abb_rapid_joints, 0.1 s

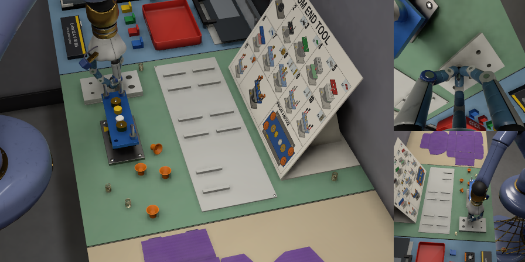R joints -1 33 40 113 -30 44 -46, 415 228 44, 0 0 -100, -24 97 0, 4, tips 0 -10 146, 8 4 146, -9 5 146. Torso joints 539. Base. Camera 231 -1067 1092, 22 69 -69, 95 -30 0
MoveAbsJ [-1.0,33.2,39.6,113.0,-30.3,44.3,-45.7], vmax, fine, tool0;
g_MoveTo 3.6;
Set_thumb [0.0,-10.4,146.1];
Set_index [7.6,4.4,146.4];
Set_middle [-8.9,5.0,146.0];
Set_torso [538.7];
Set_base [0.0,0.0,0.0];

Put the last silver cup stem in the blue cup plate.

MoveAbsJ [-0.8,33.0,39.8,113.0,-30.1,44.5,-45.8], vmax, fine, tool0;
g_MoveTo 0.0;
Set_thumb [0.0,-5.5,143.5];
Set_index [0.5,0.1,141.8];
Set_middle [-2.3,1.3,143.0];
Set_base [0.0,0.1,0.0];
